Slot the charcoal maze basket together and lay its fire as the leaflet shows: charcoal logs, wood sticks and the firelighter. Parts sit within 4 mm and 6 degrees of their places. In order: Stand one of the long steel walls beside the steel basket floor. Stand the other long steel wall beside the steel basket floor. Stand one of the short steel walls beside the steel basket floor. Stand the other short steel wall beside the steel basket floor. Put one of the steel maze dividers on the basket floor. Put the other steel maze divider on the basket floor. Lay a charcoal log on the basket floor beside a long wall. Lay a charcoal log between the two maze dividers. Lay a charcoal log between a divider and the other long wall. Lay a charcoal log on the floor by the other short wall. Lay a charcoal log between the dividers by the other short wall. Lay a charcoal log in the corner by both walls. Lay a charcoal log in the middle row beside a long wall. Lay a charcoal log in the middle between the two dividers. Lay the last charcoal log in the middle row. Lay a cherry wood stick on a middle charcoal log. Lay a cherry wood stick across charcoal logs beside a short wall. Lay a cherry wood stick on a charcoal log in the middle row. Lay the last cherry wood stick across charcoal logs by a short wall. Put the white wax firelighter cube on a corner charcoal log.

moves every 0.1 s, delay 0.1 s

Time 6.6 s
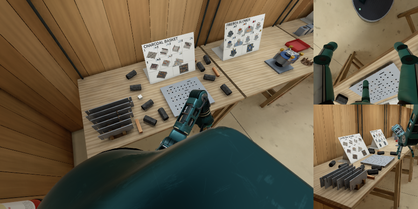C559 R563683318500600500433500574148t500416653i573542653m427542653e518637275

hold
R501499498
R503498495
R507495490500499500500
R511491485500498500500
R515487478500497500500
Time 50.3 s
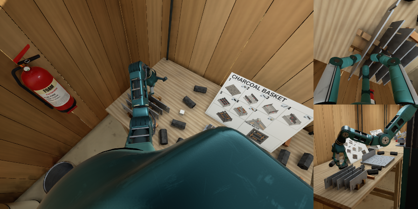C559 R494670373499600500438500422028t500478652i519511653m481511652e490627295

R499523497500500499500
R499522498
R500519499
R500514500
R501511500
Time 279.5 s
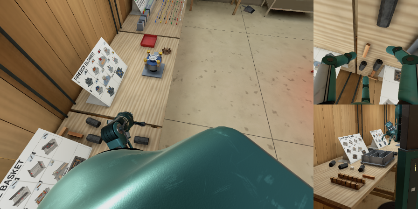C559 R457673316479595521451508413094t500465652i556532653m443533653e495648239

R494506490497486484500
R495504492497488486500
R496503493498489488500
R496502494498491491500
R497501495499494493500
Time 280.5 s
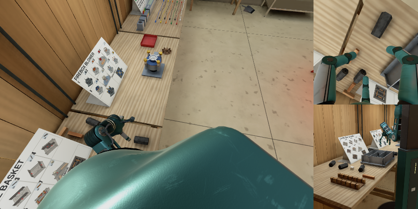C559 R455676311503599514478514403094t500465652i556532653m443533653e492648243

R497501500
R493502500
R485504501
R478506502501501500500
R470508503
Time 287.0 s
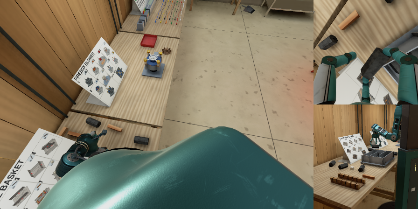C559 R429677287496598519517519403082t500465652i549528652m451528652e493648240

R519493467500485500500
R516496468500485500500
R513499469499484499500
R512501469499484499500
R511501470499484500500
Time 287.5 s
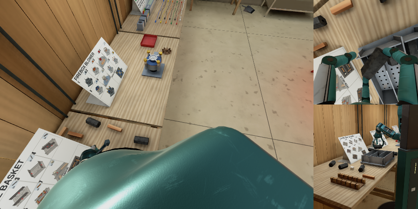C559 R437676270492598518544519412082t500465652i549528652m451528652e510646237

R511501470499484500500
R511500470499484500500
R511500470499484500500
R512500470499484500500
R512501470499484500500
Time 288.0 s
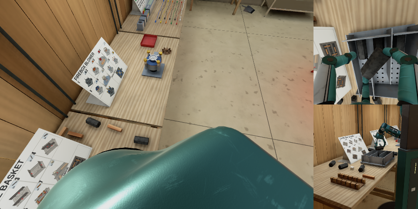C559 R442676254487598514567519429082t500465652i549528652m451528652e524643244

R511500470500483500500
R511500469499483500500
R511500469499484500500
R512500470499484499500
R512500470499484499500
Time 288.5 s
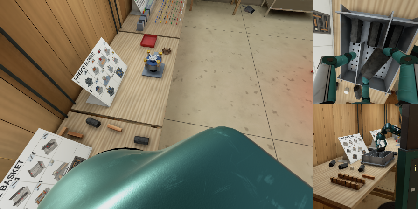C559 R448676238483598510585520452082t500465652i549528652m451528652e526640260

R511500470499484500500
R511501470500484500500
R511502471500486499500
R510503473499489499500
R507503479499492500500
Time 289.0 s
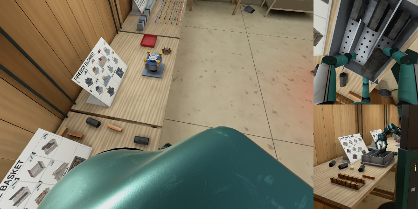C559 R454677223481598505595519476082t500465652i549528652m451528652e514640270

R506504485500495500500
R504503490
R502503495
R501501498499500499500
hold
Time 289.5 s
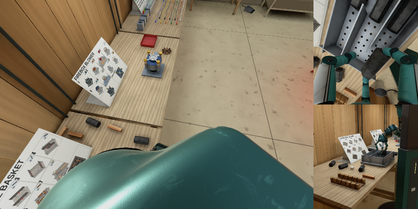C559 R455678218481598504596519480082t500465652i549528652m451528652e510641270

hold
hold
R500502499
R500506498
R500512498
R500516499
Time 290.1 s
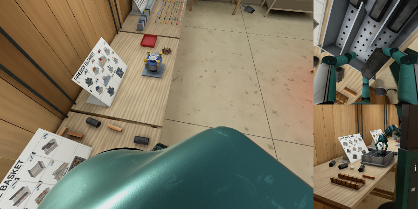C559 R455680217481598504596519480082t500465652i549528652m451528652e510641271

R500519500
R500520500
R500521500
R500521499
R500519499
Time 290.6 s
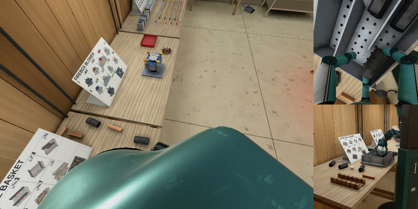C559 R455691217482598504596519480082t500465652i548528652m451528652e510640271

R500517499
R500512500
R500508500
R500504500
R500502500
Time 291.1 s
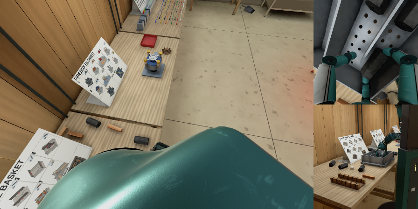C559 R455698217482598504596519480082t500465652i549528652m451528652e510640271

hold
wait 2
Ri510506500m490506500
Ri513507499m487507499
Ri515508498m485508498
Ri506504499m492504499
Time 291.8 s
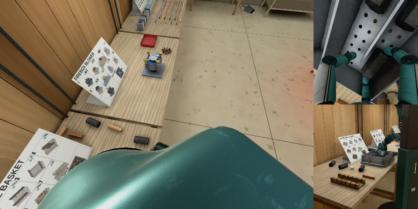C559 R455698217482598504596519480094t500465652i557533652m444532653e510640271

R500500499i498499500m495503499
Ri495497501m499501499
Ri495497501m502499500
Rm505497500
Rm505497500
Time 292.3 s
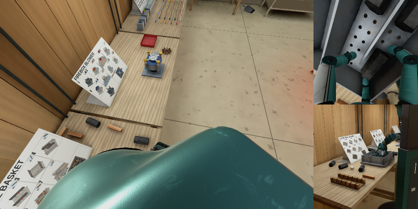C559 R455698217482598504596519480094t500465652i557533652m443533652e510640271

Rm505497500
Rm501500500
Rm497501500
Rm496502500
hold
R500500500499500501500i501500500
R500498501496500501500m498501500
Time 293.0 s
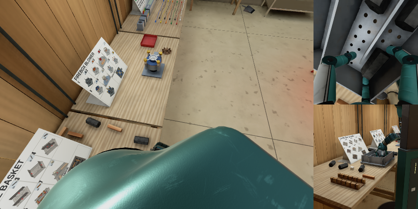C559 R455698217482598504596519480093t500465652i556532652m445532652e510640272

R499495502492500501500m496502500
R499493503488500502500
R500493503486500503500m499500500
R500493503485500503500m501499500
R500493503484500504500
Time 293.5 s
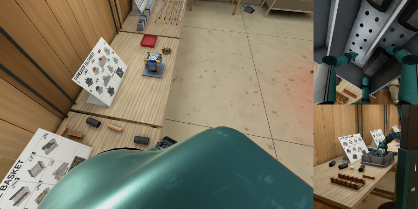C559 R455695218478597486595518476095t500465652i557533652m442534652e521634277

R500493502484500503500
R501495501486499503500
R501496499487500503500
R502497498489500502500
R499496497491500502500e530496451
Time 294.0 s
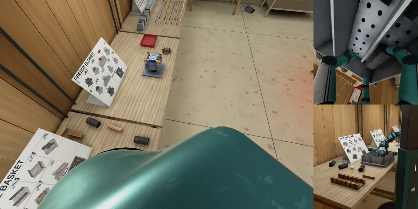C559 R455692217473589462595517472095t500465652i557533652m443533652e544628264

R498497496494500502500
R497498494497500501500i499499500
R499500493i498499500
R498500494
R498500495
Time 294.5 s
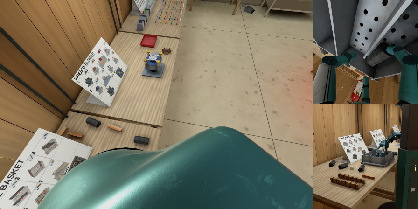C559 R455691215472585456594516471094t500465652i557533652m443533652e544628264

R498499495
R499499496
R499499497i500500501
R500500498
R500500500500500501500
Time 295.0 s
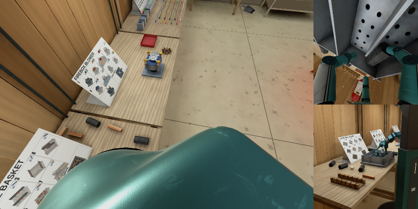C559 R454691213472585456594516471095t500465652i557533653m443533652e540629270

hold
Ri500500499
hold
hold
R500499501
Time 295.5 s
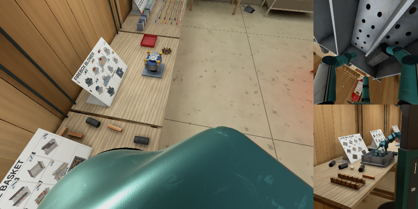C559 R454691213471585456594517471094t500465652i556533652m443533652e539629270

R501497503
R501494504
R501489503
R501482501
R501477500
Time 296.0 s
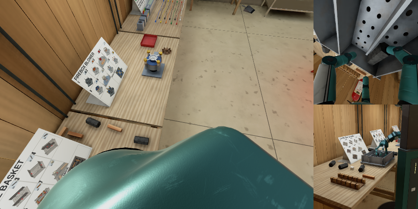C559 R454687214471585456594517471094t500465652i557533652m443533652e543627267

R500476500
R500479500
R500485500
R500491499
hold
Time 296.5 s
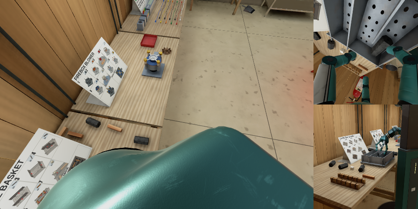C559 R454677214471585456594517471095t500465652i557533652m443533652e544626268

hold
hold
hold
R498500498501500500500
R495499494502499500500
R491499487504498501500
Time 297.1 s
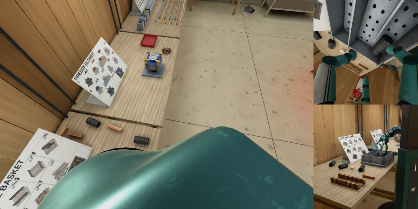C559 R454677213471585457594517471095t500465652i557533652m443533652e541628271

R486499481506497502500
R481499473509496502500
R477498467510496502500
R477498462511495503500
R477498462512495503500
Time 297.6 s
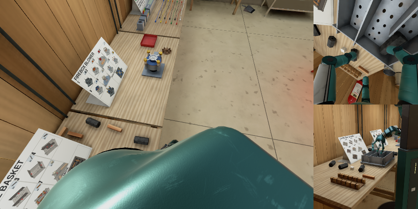C559 R445676201471590467595524480095t500465652i557533652m443533652e516641266

R477500462512495503500
R476503463511495503500
R476506464510494503500
R476508465510494503500
R477510465509495504500
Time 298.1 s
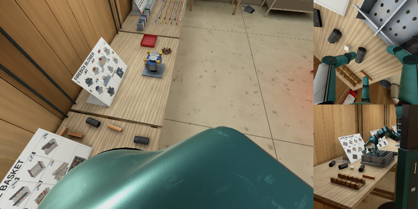C559 R432678182468593483595531495095t500465652i557533652m443533652e498648244

R477513465509495504500
R479516468508495503500
R481517472506496503500
R485519476505497503500
R488519481504497502500
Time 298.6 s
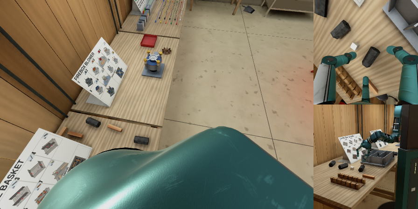C559 R421686166464593494593536508095t500465652i557533652m443533652e489647227

R493518487
R497516493
R500512497
R500507499
hold
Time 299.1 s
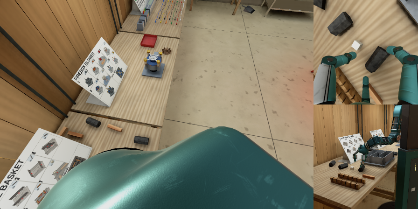C559 R418694161463593496592537511095t500465652i557533652m443533652e487646223

hold
hold
R500502500
R499503500
R499505500
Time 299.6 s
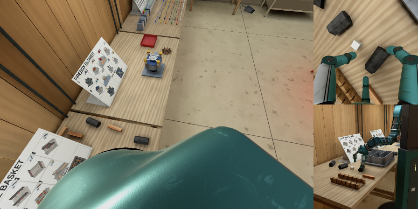C559 R418695161463593496592537511095t500465652i557533652m443533652e487646223

R499507500
R499510500500499500500
R499511500
R500511500
R500510500
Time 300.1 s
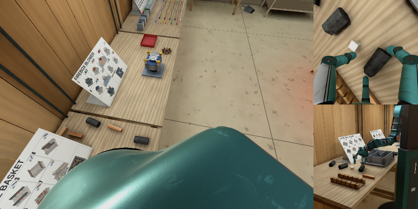C559 R418700161463593495592537512095t500465652i557533652m443533652e487646223

R500507500
R500505500
hold
hold
hold
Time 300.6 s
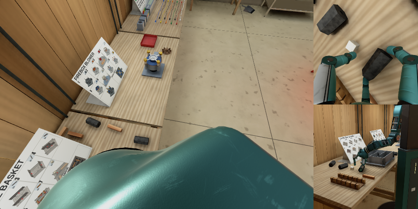C559 R418702161463593495592537512095t500465652i557533652m443533652e487646223

Ri490494500m510494500
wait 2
Ri495497500m504498500
Ri492496501m507496500
Ri490494501m510494500
Ri488493500m513493499
Ri487492500m514492499
Ri486492499m514492499
Rm514492499
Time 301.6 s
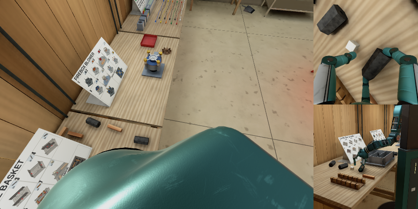C559 R418702161463593495592537512082t500465652i548528653m451528652e487646223

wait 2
R500499500
R500498500
R500497500
R500494500
R500489500
R500484501
R500477501
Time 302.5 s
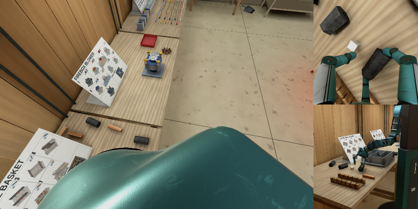C559 R418699161463593495592537512082t500465652i548528653m451528652e487646223

R500472501
R501470502500501500500
R502470506
R505474514500502500500
R509479523500504500500
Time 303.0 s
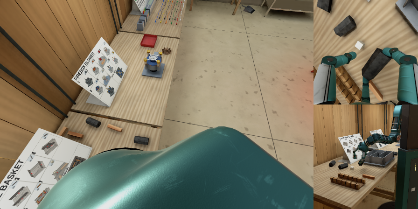C559 R418684163463593495592537511082t500465652i548528653m451528652e488646225

R512484532500505500500
R514487538501506500500
R514489540501507500500
R514491540500507500500
R513493541500507500500
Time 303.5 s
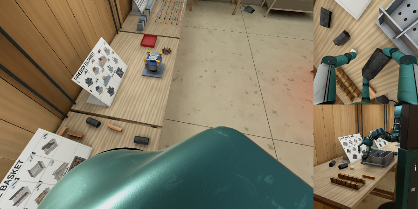C559 R425677180462593499593538501082t500465652i548528653m451528652e495648238

R513495541501507500500
R513497541501507500500
R513499541500507500500
R512499542500507500500
R512500541501507499500
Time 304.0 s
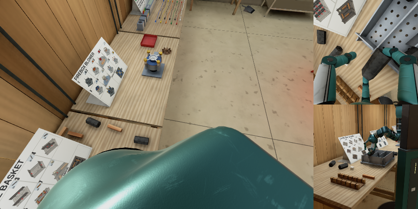C559 R432675202462593503592538490082t500465652i548528653m451528652e505646253

R511501538501506499500
R510502534500505500500
R508503526500504500500
R506504519
R503503511501501500500
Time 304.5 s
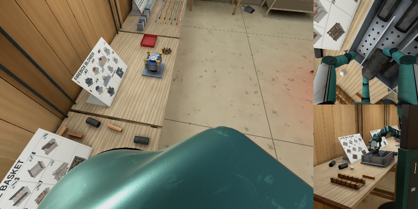C559 R437676219464593507591537481082t500465652i548528653m451528652e515642263

R502502506
hold
R500501500
hold
hold
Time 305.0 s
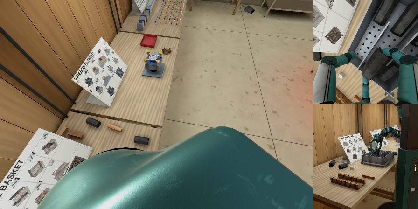C559 R438677222464593508591537481082t500465652i548528653m451528652e516641264

R500502500
R500506499
R499512499500501500500
R499517499
R499520499
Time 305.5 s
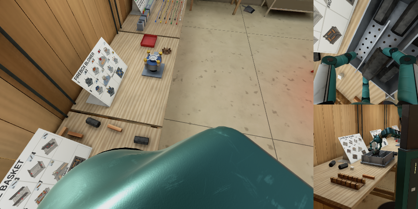C559 R437681222464593508591537480082t500465652i548528653m451528652e516641264

R500521500
R501521500
R501521500
R500519500
R500517500
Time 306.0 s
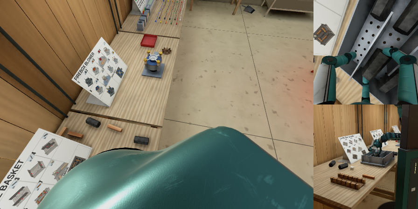C559 R437692221464593508591537480082t500465652i548528653m451528652e516641264

R500513500
R500509500
R500505500
hold
hold
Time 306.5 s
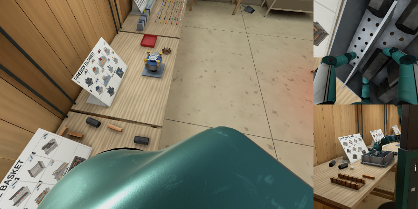C559 R437697222463593508591537480082t500465652i548528653m451528652e516642264

R501502500
R501503500500501500500
R501503500
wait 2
Ri511507499m490506500
Ri515508498m487507499
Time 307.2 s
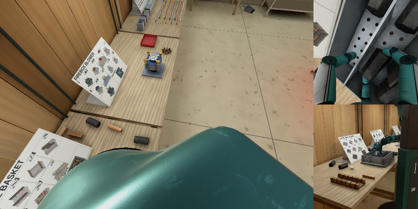C559 R437697221464593508591537480083t500465652i549528653m450529652e516642264

Ri515508498m485508498
R500501500i514508497m494504499
Ri508505499m501499500
R500500500i500500501m506497501
Ri494496502m510494501
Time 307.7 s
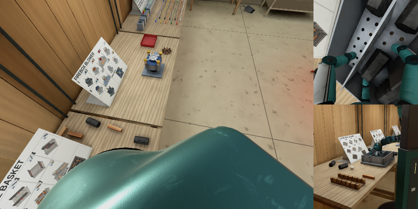C559 R438698221464593508591537480103t500465652i566538651m442533652e516642264

Ri494496502m505497501
Rm501500500
Rm497502500
hold
hold
R499497501497500501500
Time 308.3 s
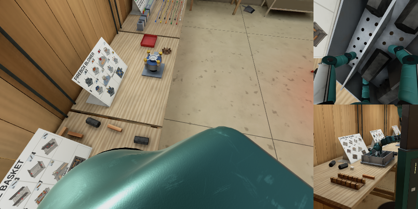C559 R438698222464593508591537480096t500465652i560535653m445532653e516642264

R498493502494500501500
R498490503490500502500
R498488504487500503500m499501500
R498488504485500503500
R499489504484500503500
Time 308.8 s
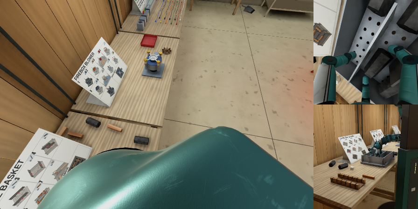C559 R437694222461592494589536474096t500465652i560535653m445532653e526638263

R500491503485500503500
R500493502486500503500
R500495500486500503500
R500496500487500503500
R499496499490500503500
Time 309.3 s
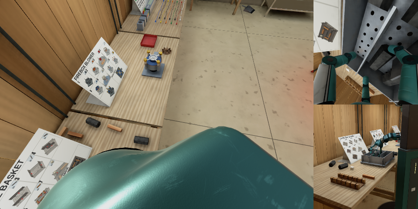C559 R436690223456585470588533465096t500465652i560535653m444532653e540634250

R499497497493500502500i499499501
R499499494496500501500i498499501
R498499493498500500500
R498499493i498499501
R498499493i498499501
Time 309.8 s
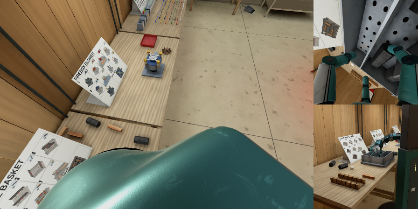C559 R435688220454581463587532462096t500465652i559534654m444532653e540634250

R499500493i498499501
R499500494i497498501
R499500496
hold
R500500499i498499501
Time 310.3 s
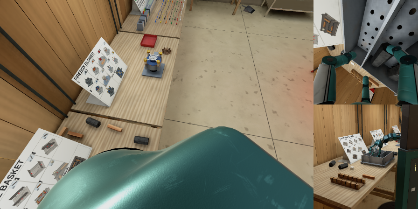C559 R435688217454581463587532462094t500465652i557533655m444532653e538635255

Ri498499501
Ri497499501
hold
Ri497498501
R500500501
R500499502
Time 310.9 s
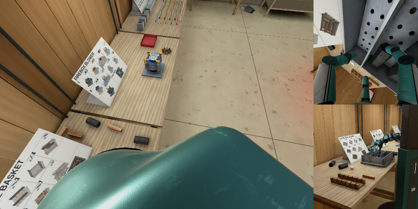C559 R435689217454581463587532462093t500465652i555532656m444532653e538635255

R500495502i497498501
R500491503
R500485502
R501480501
R501476500
